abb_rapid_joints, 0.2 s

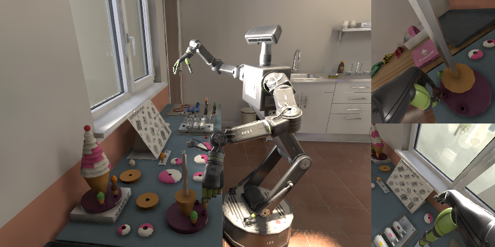R joints 93 69 -53 98 90 -91 27, 472 -344 442, -1 18 -98, 100 10 1, 96, tips 15 -12 123, 21 106 124, 4 106 125, -13 107 122, -28 104 102. L joints 51 69 -59 71 43 -66 87, 505 614 98, 12 -5 -99, -29 -96 1, 12, tips 15 -27 125, 15 -64 125, 7 -45 62, -10 -43 56, -22 -42 50. Torso joints 446. Base. Camera 634 1272 648, -9 -93 -35, -99 11 -4
T_ROB_R: MoveAbsJ [93.0,68.7,-52.7,98.0,89.7,-91.3,27.3], vmax, fine, tool0;
T_ROB_R: g_MoveTo 96.0;
T_ROB_R: Set_thumb [15.0,-12.1,123.1];
T_ROB_R: Set_index [21.1,105.7,124.2];
T_ROB_R: Set_middle [4.0,106.4,125.3];
T_ROB_R: Set_ring [-12.5,106.8,121.6];
T_ROB_R: Set_little [-28.2,104.4,102.2];
T_ROB_L: MoveAbsJ [50.7,68.5,-59.2,71.4,43.2,-66.0,86.6], vmax, fine, tool0;
T_ROB_L: g_MoveTo 11.9;
T_ROB_L: Set_thumb [15.1,-27.4,124.6];
T_ROB_L: Set_index [15.1,-63.6,125.2];
T_ROB_L: Set_middle [6.8,-45.0,62.2];
T_ROB_L: Set_ring [-10.1,-43.5,55.6];
T_ROB_L: Set_little [-21.9,-41.7,50.4];
Set_torso [445.6];
Set_base [0.0,0.0,0.0];

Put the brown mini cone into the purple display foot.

T_ROB_R: MoveAbsJ [93.0,68.7,-52.7,98.0,89.7,-91.4,27.4], vmax, fine, tool0;
T_ROB_R: Set_thumb [14.9,-12.0,123.1];
T_ROB_R: Set_index [21.1,105.6,124.2];
T_ROB_R: Set_middle [3.9,106.3,125.3];
T_ROB_R: Set_ring [-12.6,106.7,121.6];
T_ROB_R: Set_little [-28.2,104.3,102.2];
T_ROB_L: MoveAbsJ [50.8,67.3,-59.2,69.9,42.9,-65.7,86.3], vmax, fine, tool0;
T_ROB_L: g_MoveTo 0.0;
T_ROB_L: Set_thumb [16.1,-39.7,121.6];
T_ROB_L: Set_index [17.4,-52.3,122.5];
T_ROB_L: Set_middle [6.8,-45.1,62.2];
T_ROB_L: Set_ring [-10.3,-43.7,55.5];
T_ROB_L: Set_little [-21.5,-41.7,50.4];
Set_base [-0.1,-0.1,0.0];
